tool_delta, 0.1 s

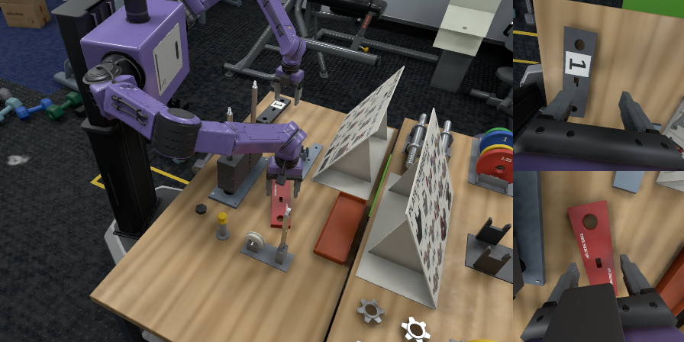R 117 845 795, 0 100 0, 100 0 -5, 72. L 155 810 1257, 0 100 0, 87 -1 -50, 74. Base. Camera 1631, 3 69 72, 100 -5 0

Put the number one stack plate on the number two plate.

R500500500 L491476512 B500500500
